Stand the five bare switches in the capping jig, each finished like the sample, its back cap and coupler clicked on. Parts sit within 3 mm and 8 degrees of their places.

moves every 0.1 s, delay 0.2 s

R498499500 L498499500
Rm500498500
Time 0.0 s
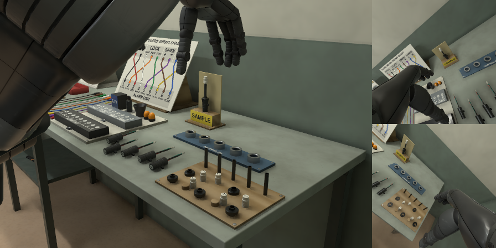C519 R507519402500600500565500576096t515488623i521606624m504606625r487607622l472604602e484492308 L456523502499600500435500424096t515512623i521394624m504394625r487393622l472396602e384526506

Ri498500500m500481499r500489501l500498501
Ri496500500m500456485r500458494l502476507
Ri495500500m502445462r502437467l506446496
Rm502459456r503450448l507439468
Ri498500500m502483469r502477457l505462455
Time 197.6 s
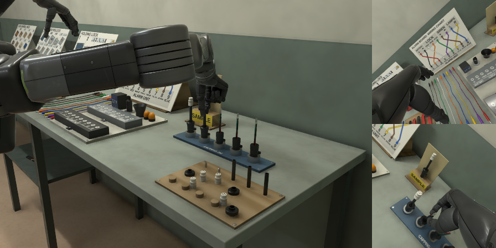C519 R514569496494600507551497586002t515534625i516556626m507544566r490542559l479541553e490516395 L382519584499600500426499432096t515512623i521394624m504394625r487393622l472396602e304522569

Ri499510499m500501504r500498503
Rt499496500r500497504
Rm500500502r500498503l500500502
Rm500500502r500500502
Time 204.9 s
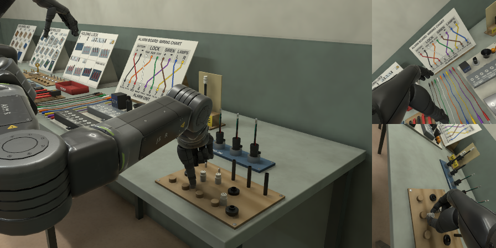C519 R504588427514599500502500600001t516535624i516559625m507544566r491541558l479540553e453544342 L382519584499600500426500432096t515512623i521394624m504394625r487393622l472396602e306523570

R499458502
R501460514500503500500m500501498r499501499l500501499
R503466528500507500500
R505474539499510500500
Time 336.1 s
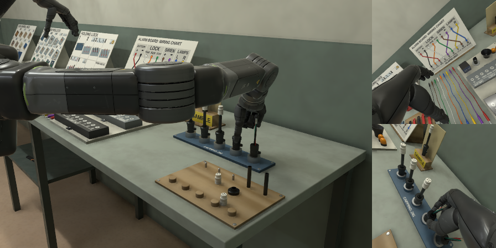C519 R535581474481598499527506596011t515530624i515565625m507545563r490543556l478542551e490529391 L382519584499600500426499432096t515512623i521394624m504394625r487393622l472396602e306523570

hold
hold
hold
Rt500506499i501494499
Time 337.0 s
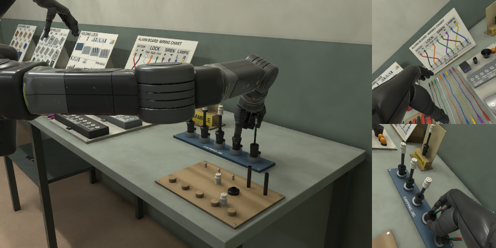C519 R535581473481598499527506596013t514528625i515567625m507545563r490543556l478542551e490529391 L382519584499600500426499432096t515512623i521394624m504394625r487393622l472396602e306523570

Rt500495500i500504500m500499504r500500503l500499503
Rt500496500m499499506r500499503
Rm499500506r500498507l501498506
Rm499500506r500499504
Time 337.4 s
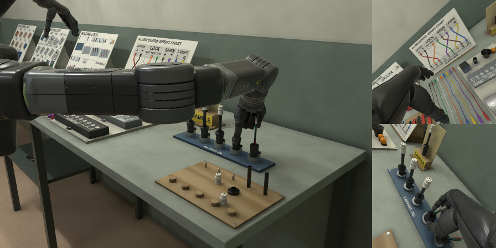C519 R535581473481598499527506596018t514524625i515570626m507544565r490542557l478541552e490529391 L382519584499600500426499432096t515512623i521394624m504394625r487393622l472396602e306523570

Rm500499505l500500503
Rr500500502l500500502
Rm500500502l500500502
Rr500500502
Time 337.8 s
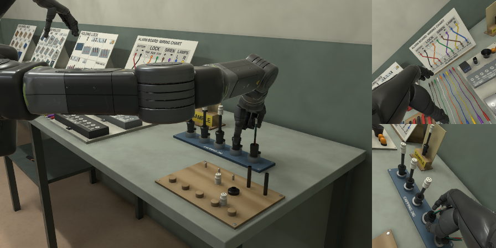C519 R535581473481598499527506596020t515523625i515572626m506543572r490541562l479540557e490529391 L382519584499600500426499432096t515512623i521394624m504394625r487393622l472396602e306523570

R499498500r500500502
R499496500m500500501l500499501
R499494499
R500491499
R500491499
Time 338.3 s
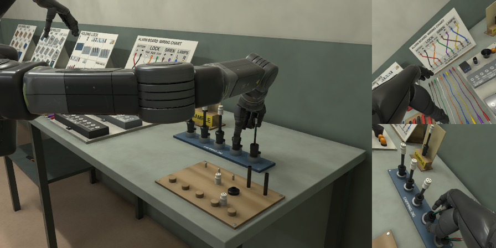C519 R535580474481598499527506596020t515523625i515572626m506543574r490541565l479539559e490529391 L382519584499600500426499432096t515512623i521394624m504394625r487393622l472396602e306523570

R500491499
R499492499
R499494499
R499496500
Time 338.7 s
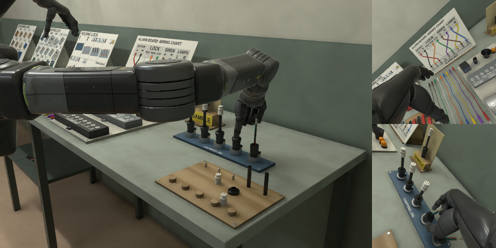C519 R535577473481598499527506596020t515523625i515572626m506543574r490541565l478539560e490528391 L382519584499600500426499432096t515512623i521394624m504394625r487393622l472396602e306523570

R499498500
hold
R499499499
hold
R499497499t500504500i500496500
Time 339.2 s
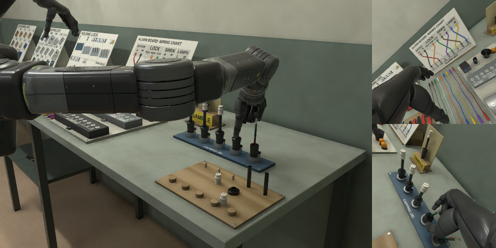C519 R535576473481598499527506596020t515523625i515572626m506543574r490541565l478539560e490528391 L382519584499600500426499432096t515512623i521394624m504394625r487393622l472396602e306523570

R499490500t500506500i500494500
R500481500i500494500
R500469499t500504499i500496499
R500461497t501508498i501492498m500500498r500500499l501501498e499484502
R499464489500502499500t500501500i500499500m500501500r500500501l501500500 Le500499500
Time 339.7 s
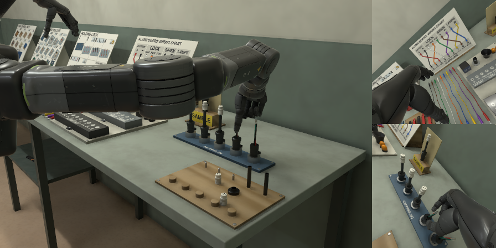C519 R535571473481598499527506596012t515528625i515566626m506543574r490541565l478539560e490527391 L382519584499600500426499432096t515512623i521394624m504394625r487393622l472396602e306523570

R499472480500503499500t500498501m500500501
R499484468500505498500l500500501
R500497459500506498500
R500505456501506497500
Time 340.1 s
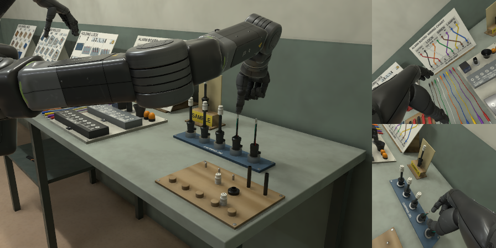C519 R535558468483598500530505595009t515530624i515564625m506543574r490541566l479539560e489521388 L382519584499600500426500432096t515512623i521394624m504394625r487393622l472396602e306523570

R500510457501507497500
R499513459500507497500
R499514458500507498500
R499513459500507498500
